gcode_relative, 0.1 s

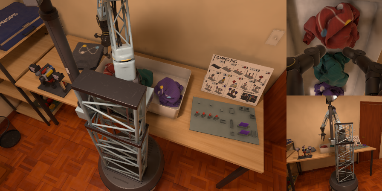R 434 313 264, 3 1 -100, 100 -1 3, 33, tips 0 -29 176, 30 116 164, 0 27 178, -30 124 157. Base. Camera -507 -310 1181, 57 22 -79, 36 -93 0

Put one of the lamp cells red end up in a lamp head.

G91 G1 X13.4 Y-31.0 Z0.6 A0.1 B-0.1 C0.5 S33.2
